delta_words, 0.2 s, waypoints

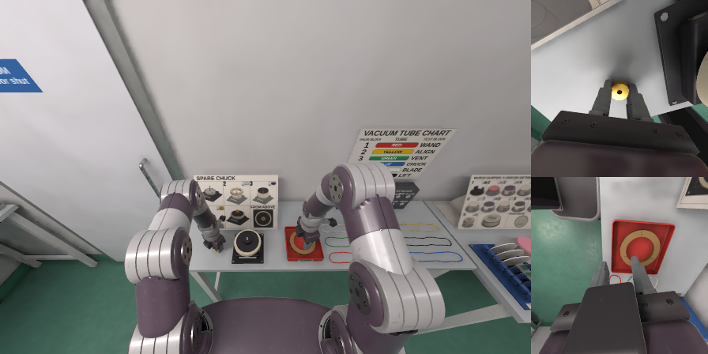R 162 702 354, 0 100 0, -26 0 97, 42. L -234 847 392, 0 100 0, 84 0 -54, 29. Base. Camera 1713, 0 69 73, 100 0 0

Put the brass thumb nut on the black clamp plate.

R right 0 L right 1 up 19 tipaway 0 close 10 B500500500
